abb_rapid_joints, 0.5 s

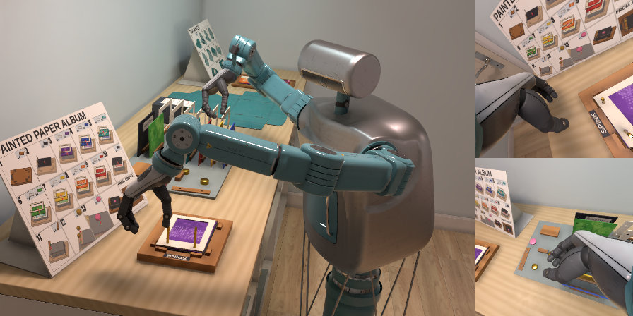R joints 146 87 -87 133 110 -87 102, 404 -265 204, 3 69 -72, 78 -47 -42, 16, tips 15 31 125, 21 62 126, 4 62 125. L joints 122 30 -94 51 97 -76 4, 703 261 121, -19 6 -98, -93 30 20, 50, tips 15 -14 124, 21 -79 125, 4 -79 125. Torso joints 157. Base. Camera 933 1384 717, -32 -88 -35, -95 31 9
T_ROB_R: MoveAbsJ [145.9,87.0,-86.7,133.0,109.6,-87.0,102.4], vmax, fine, tool0;
T_ROB_R: g_MoveTo 15.8;
T_ROB_R: Set_thumb [14.7,31.2,124.9];
T_ROB_R: Set_index [20.9,62.1,125.9];
T_ROB_R: Set_middle [4.2,61.9,125.3];
T_ROB_L: MoveAbsJ [121.6,30.1,-94.0,51.2,96.5,-76.2,3.8], vmax, fine, tool0;
T_ROB_L: g_MoveTo 50.1;
T_ROB_L: Set_thumb [15.1,-14.2,124.1];
T_ROB_L: Set_index [21.0,-79.3,125.2];
T_ROB_L: Set_middle [4.4,-79.3,125.1];
Set_torso [156.5];
Set_base [0.0,0.0,0.0];

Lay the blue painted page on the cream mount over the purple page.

T_ROB_R: MoveAbsJ [150.0,116.6,-78.9,141.0,108.9,-91.8,75.4], vmax, fine, tool0;
T_ROB_R: g_MoveTo 14.9;
T_ROB_R: Set_thumb [14.7,32.2,124.8];
T_ROB_R: Set_index [20.9,62.2,125.9];
T_ROB_R: Set_middle [4.2,62.0,125.3];
T_ROB_L: Set_thumb [15.3,-14.0,124.0];
T_ROB_L: Set_index [21.0,-79.4,125.1];
T_ROB_L: Set_middle [4.4,-78.9,125.1];
